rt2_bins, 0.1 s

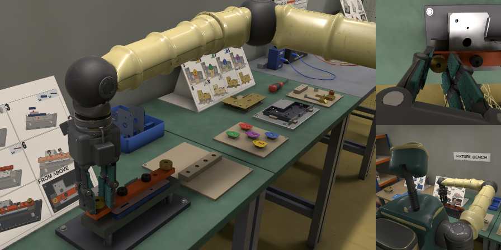R 674 237 124, -1 1 -100, -37 -93 0, 26. Camera 186 718 594, 47 -77 -42, -84 -54 5

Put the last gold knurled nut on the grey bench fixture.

0 128 128 128 128 128 90 254
